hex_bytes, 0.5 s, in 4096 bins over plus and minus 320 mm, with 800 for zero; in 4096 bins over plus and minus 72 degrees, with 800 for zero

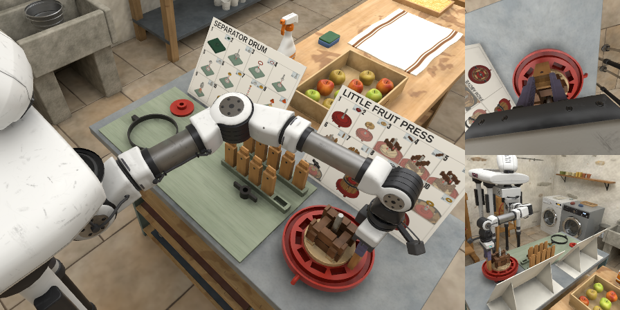R 323 773 396, 0 100 0, -72 0 -69, 29. Base. Camera 931, 1 75 66, 100 -2 0

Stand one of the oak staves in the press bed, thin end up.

800800811800800800997800800800
